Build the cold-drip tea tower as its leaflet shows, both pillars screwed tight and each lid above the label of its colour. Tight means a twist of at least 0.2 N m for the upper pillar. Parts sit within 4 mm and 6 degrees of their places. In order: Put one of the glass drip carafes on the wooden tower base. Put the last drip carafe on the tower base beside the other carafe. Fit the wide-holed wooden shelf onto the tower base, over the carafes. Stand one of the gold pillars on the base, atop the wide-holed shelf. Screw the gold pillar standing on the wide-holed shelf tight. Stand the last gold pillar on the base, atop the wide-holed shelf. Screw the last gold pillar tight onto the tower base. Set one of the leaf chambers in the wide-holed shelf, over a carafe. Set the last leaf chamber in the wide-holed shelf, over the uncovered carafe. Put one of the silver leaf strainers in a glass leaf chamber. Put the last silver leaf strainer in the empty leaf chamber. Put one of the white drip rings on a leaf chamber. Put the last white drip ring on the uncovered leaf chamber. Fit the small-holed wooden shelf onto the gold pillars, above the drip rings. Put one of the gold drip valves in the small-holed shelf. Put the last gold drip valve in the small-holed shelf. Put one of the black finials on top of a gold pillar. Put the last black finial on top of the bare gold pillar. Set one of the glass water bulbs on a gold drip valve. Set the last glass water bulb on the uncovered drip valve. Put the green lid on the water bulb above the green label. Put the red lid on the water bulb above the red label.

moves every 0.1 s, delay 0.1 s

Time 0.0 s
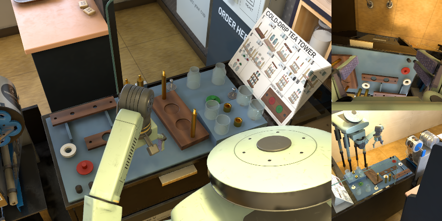C548 R485721403500600500415500448120e466704326

hold
R501499501500500499500
R506495505502499497500
R515487513505498492500e494502511
R526476520508496486500e488505520
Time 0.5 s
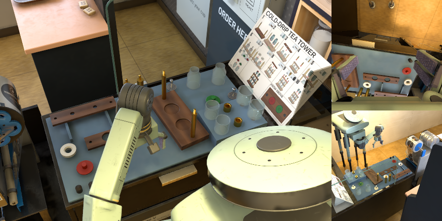C548 R487720404503600502415503447120e466703327

R537465523510495479500e486506527
R546452523510495472500e484508534
R553438518507497465500e483510541
R554426508503499459500e484510547
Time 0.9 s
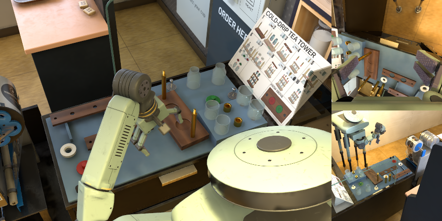C548 R503703413534593515425536444120e461705337

R549416495498502456500e486512549
R538409481492506455500e488514554
R523406469486512455500e492513556
R506408461481517457500e495514556
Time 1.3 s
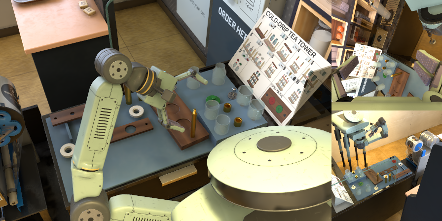C548 R521668409581558508456569442120e456709357

R487418459479521463500e499513551
R473430462479523470500e502513547
R466444469481522476500e503512540
R465458477484520482500e503510531
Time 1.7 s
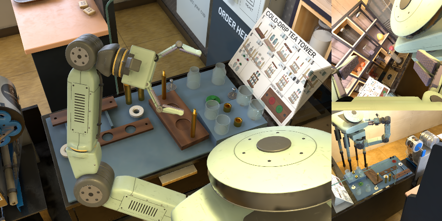C548 R515636393595513472471567432120e455713377

R471473485489515487500e503508524
R482486492494509492500e502507515
R493494497e501504506
R499498499499502499500e500501501
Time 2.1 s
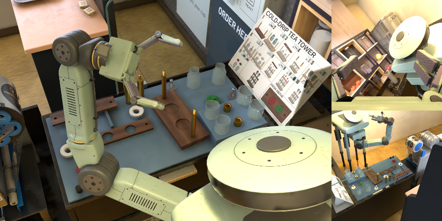C548 R505626388589493455468562428120e457716387

hold
hold
hold
Re502503510
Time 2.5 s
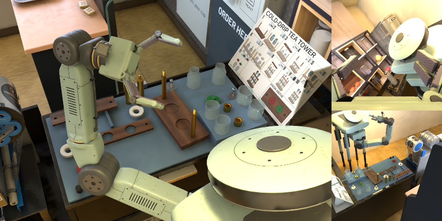C548 R505626388589493454468561428120e457716388

Re504505518
R500500500e505506519
hold
hold
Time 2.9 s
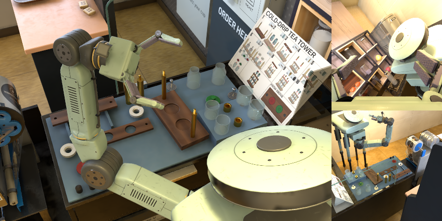C548 R505626388589493454468561428120e458717393

hold
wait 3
R502501499500502501500
R503502497499504502500
R505502494498506504500e504499510
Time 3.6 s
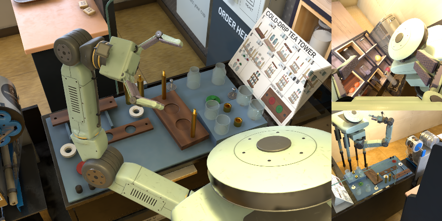C548 R506626388588494453466561429120e459717394

R506503492497508506500e507499516
R508504490496510507500e509498521
R508505489496511509500e511498522
R507506487496513510500e512497523
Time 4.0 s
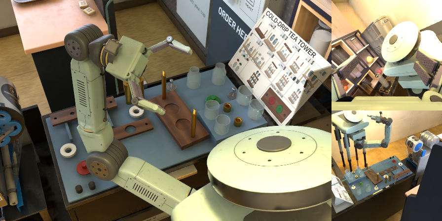C548 R508627384582498443453554430120e461717400

R506508485495515512500e514497525
R505510484495516514500e518497530
R504512482496517516500e522496533
R501514481498518518500e526495534
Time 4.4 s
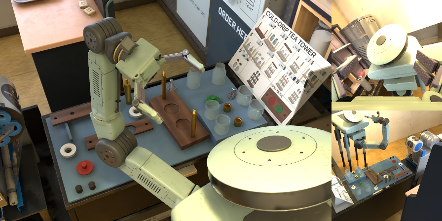C548 R510631377567508427430539440120e467716410

R498516482499518519500e529495534
R494518483500519521500e533494535
R491520485502518522500e535496534
R487523487504518524500e540495534
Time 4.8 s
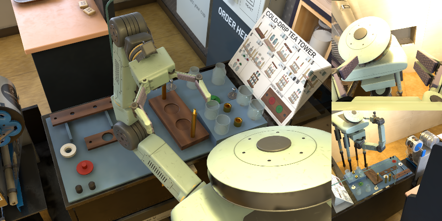C548 R509638370542523412409515461120e478714424

R484525490506517524500e543495532
R481528495509517524500e548495531
R479530500512516524500e552494529
R478531506514514523500e553494525
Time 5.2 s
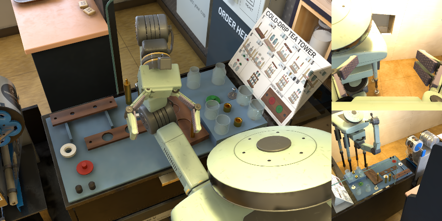C548 R502649367510541409403485483120e496712437

R477533511517513522500e556494522
R478535517519511520500e559495518
R480536523521510518500e560493513
R483536529522508515500e560495509
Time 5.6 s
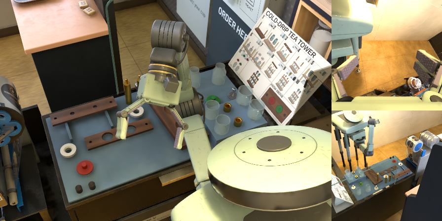C548 R493663372480561423409459492120e519710446

R488536534523506512500e560495505
R492537538524505509500e561494500
R497537540524504506500e560494496
R502536541523502503500e558495492
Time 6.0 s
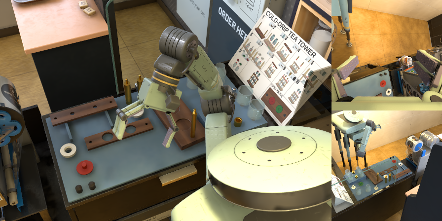C548 R488678387464578448415449484120e543709448

R508535542522501500500e556494488
R513535543520500498500e554495485
R519533541519498496500e551496482
R523532540517498494500e549496479
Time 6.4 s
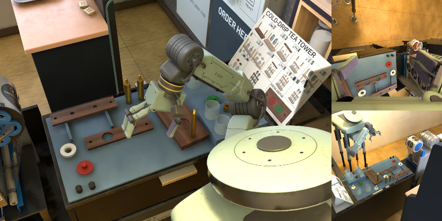C548 R492693404464589473415457470120e566707444

R527530536515497493500e544495477
R530528533513497491500e541495476
R531526529511497491500e537495475
R531523525509496491500e533495475
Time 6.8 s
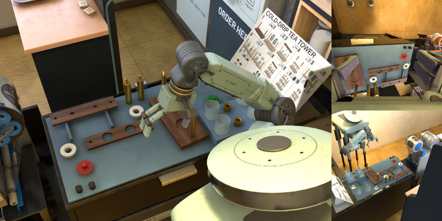C548 R504706418475596490413473459120e585706435

R531521521508496491500e530496475
R530519517506497491500e525497477
R529517514504497491500e522497478
R527515511503497492500e519497480
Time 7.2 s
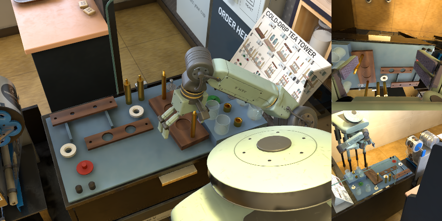C548 R517714427488599498413488452120e598705424

R525513509502497493500e517497481
R521511507501498494500e514498484
R517508505501498495500e510498487
R513506503501498496500e508499490
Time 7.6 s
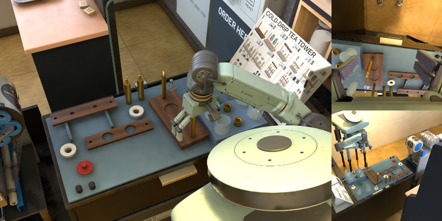C548 R526720430497600500414497449120e605704417

R510504502e505499492
R506503501e502499495
R502501501500500499500
hold
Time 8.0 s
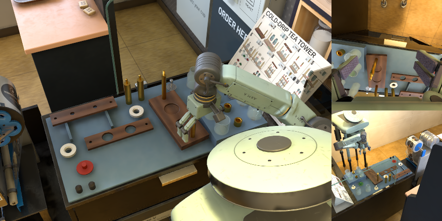C548 R530721431500600500415500447120e607704413

hold
hold
R500498500
R500491500e500491500
R500483500e500483500
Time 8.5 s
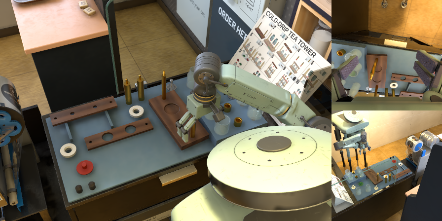C548 R530721431500600500415501447120e607703413

R500478499e500478500
R500481500e501480500
R500486500e501485500
hold
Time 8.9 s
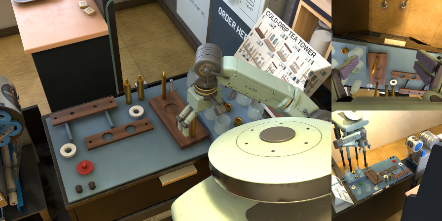C548 R530713431500600501415501447120e607695413

hold
hold
hold
hold
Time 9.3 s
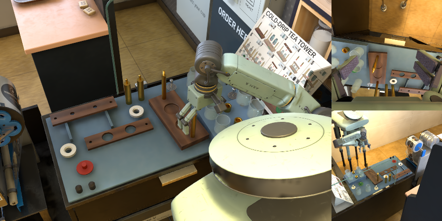C548 R530712431500600500415500447120e607694413

B507498500
B520494500
B532491500
B533491500
B524494500
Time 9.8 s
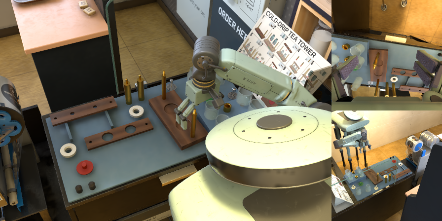C548 R528712437500600501415501447120e605694420

hold
hold
hold
hold
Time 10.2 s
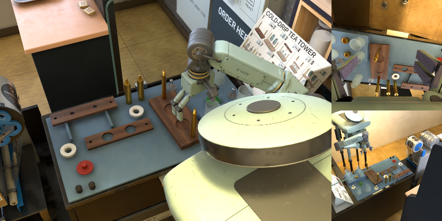C548 R526712443500600500415500447120e603694426

hold
hold
R500500500
hold
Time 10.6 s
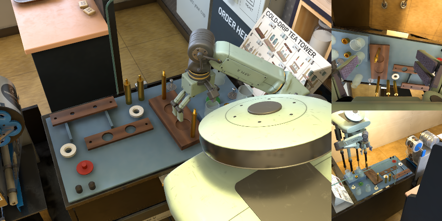C548 R526712443500600500415500447120e603694426

hold
hold
R502502507500500500460e503496494
R505505516500501500460e505491486
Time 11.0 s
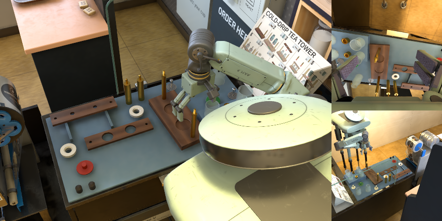C548 R526712443500600500415500447120e603694426

R510510530500504500460e506492486
R514513541500507500460e505496490
R516515547500510500460e503500496
R518516550501513500461e500504502
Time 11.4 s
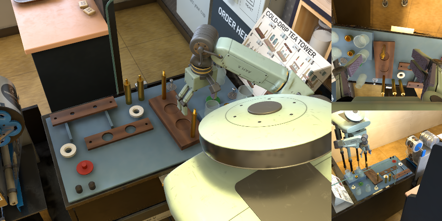C548 R530715454500600500412500452103e605691421

R518517551501514500500e498505507
R517517551501514500500
R517517552501515500500
R517517552501515500500
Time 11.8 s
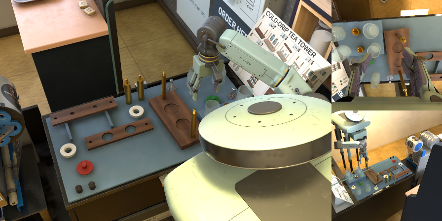C548 R538722475500600499405500469066e604693424

R517517550501515500500
R517517551501515500500
R517517551502515500500
R517517551502515500500
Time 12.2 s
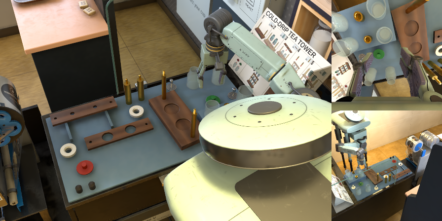C548 R545729496500600499400500490064e600696431

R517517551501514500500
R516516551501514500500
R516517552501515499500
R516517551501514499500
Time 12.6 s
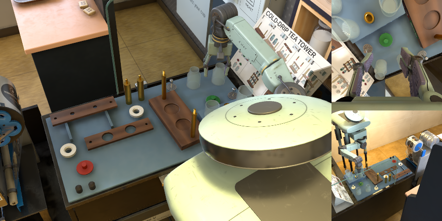C548 R553736517499600499401499511064e593700440

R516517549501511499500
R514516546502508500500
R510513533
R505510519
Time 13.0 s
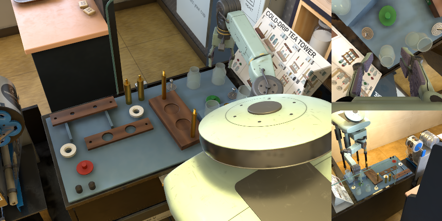C548 R560743536499600499404500527064e579704452

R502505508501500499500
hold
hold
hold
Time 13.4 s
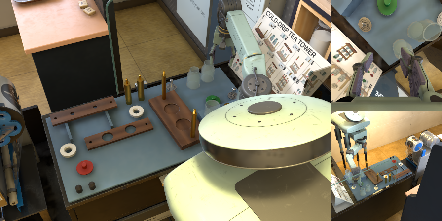C548 R561745541500600499404500528064e574705455

R492499504502500499500
R483498507505500499500
R470496512510500498500
R465495514513501497500
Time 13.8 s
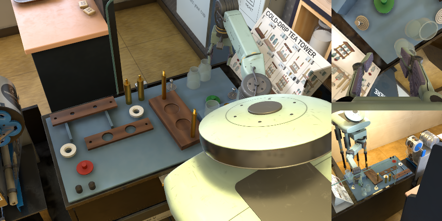C548 R558745543501600503404500528064e573705455

R469498512510500497500
R480501508505500498500
R490502504502500500500
hold
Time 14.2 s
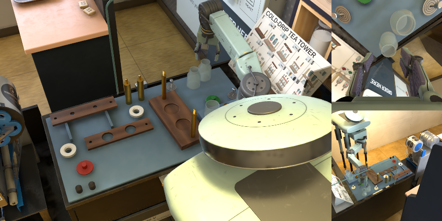C548 R546744548505599516404501528064e572704455

hold
R501504500
R501508500
R501512500
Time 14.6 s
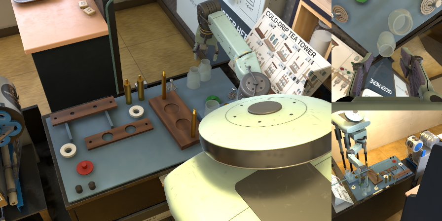C548 R545745548505599517404500528064e572704455

R500513500
R500513500
R501511500
R500507500
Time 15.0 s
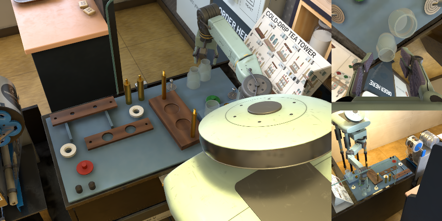C548 R546750548505599516404500528064e574707455

R500503500
hold
hold
R500500500500500500467
hold
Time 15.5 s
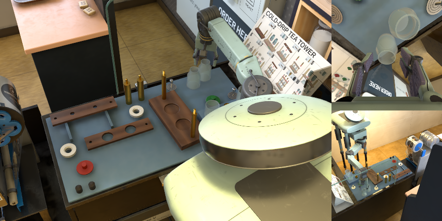C548 R546752548505599516404500528064e575707455

hold
hold
hold
hold
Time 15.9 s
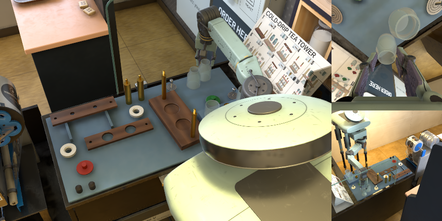C548 R546752548505599517404500528040e575707455

hold
hold
R500500500500500500491
hold
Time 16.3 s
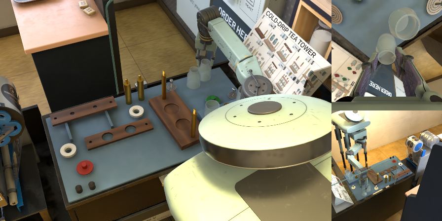C548 R546752548505599517404500528038e575707455

R500496500
R501488499
R506478495
R514469489
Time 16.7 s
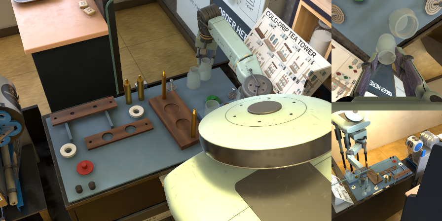C548 R546749548505599516404500528038e574707455

R525467481
R534472474
R534480468
R526486465
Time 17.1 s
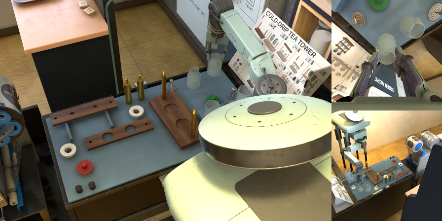C548 R557737539505598517404500528038e582700448

R509490464
R490493464
R472497465
R460499468
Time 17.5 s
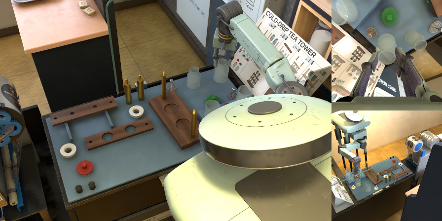C548 R558733524505598517404500528038e595697437

R454501470
R451501471
R451502472
R450502472e488490505
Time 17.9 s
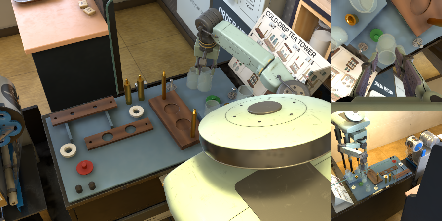C548 R539733512505598517404500529038e595694436

R451503473
R451504473e485501513
R456509475e487512517
R460515477e487512516
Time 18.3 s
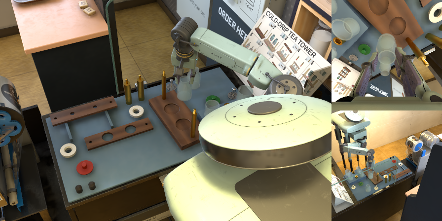C548 R519735501505598517404500528038e589691439

R472518484
R486518492
R496514498
R499508500
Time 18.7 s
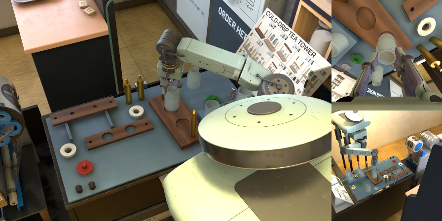C548 R509742496505598517404500529038e585695444

hold
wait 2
R501500500
R502502500
R502504501501500500500
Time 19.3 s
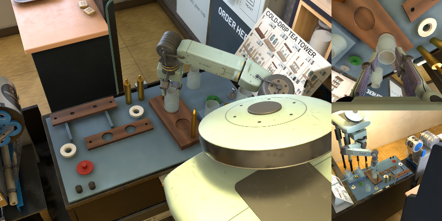C548 R509743496505599516404500528038e585696444

R502505501
R501505500
R500505500
R500505500
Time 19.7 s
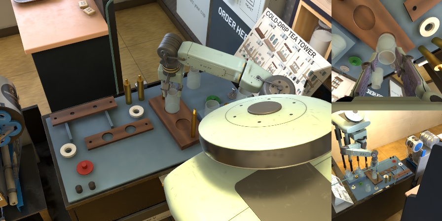C548 R510745496505598517404500528038e586697444

R500504500
R500503500
R500502500
hold
